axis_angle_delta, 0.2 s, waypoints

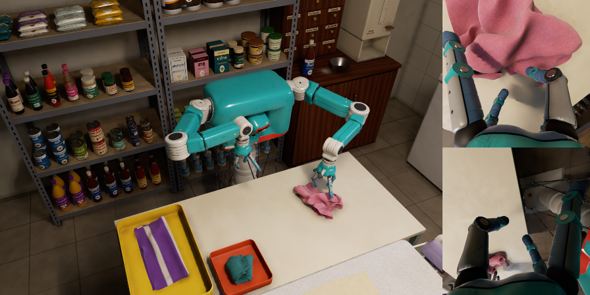R 302 -157 152, 0 0 -100, -53 85 0, 36, tips 0 -25 123, 92 0 112, 0 24 123, -96 0 109. L 483 176 55, 5 -11 -99, -18 -98 10, 46, tips 0 30 123, 95 0 109, 0 -29 123, -93 0 111. Base. Camera 1444 -677 1307, -72 26 -64, 36 93 -2

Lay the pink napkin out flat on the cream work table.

right position: 0.0 0.0 0.0; gripper: 3.7; thumb: 0.0 0.0 0.0; index: 0.3 0.0 -0.3; middle: 0.0 0.1 0.0; ring: 0.0 0.0 0.1
left position: -0.2 -1.0 -0.5; rotation: 0.13 -0.23 -0.97 7.8; gripper: 4.7; thumb: 0.0 0.0 0.0; index: 0.1 0.0 -0.1; middle: 0.0 -0.1 0.0; ring: -0.2 0.0 -0.2
